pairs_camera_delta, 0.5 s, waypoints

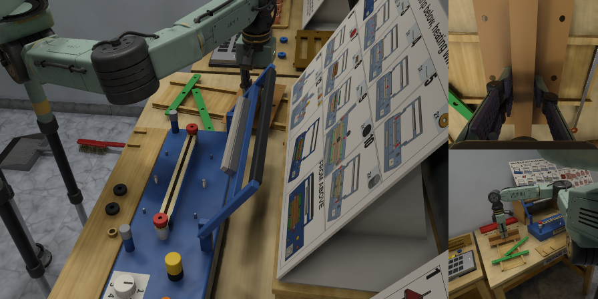R 77 -136 1110, 3 76 64, 95 17 -26, 26. Base. Camera 660, -4 -77 -64

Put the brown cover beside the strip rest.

position x=+0 y=+5 z=+4 grip=-5 | base forward=+0 left=+1 turn_left=+0.0
